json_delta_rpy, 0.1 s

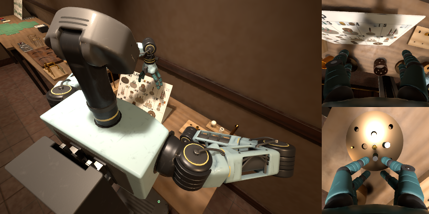R 269 -155 74, -6 14 -99, 89 46 1, 24, tips 19 -20 131, 19 20 131, -19 20 131, -19 -20 131. L 515 159 310, 0 0 -100, 0 -100 0, 112, tips 19 66 131, 19 -66 131, -19 -66 131, -19 66 131. Base. Camera -101 -233 857, 61 31 -72, 48 -88 2

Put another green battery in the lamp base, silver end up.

{"right": {"position": {"x": 8.0, "y": -0.2, "z": 12.2}, "rotation": {"roll": -1.1, "pitch": -0.4, "yaw": 0.0}}}
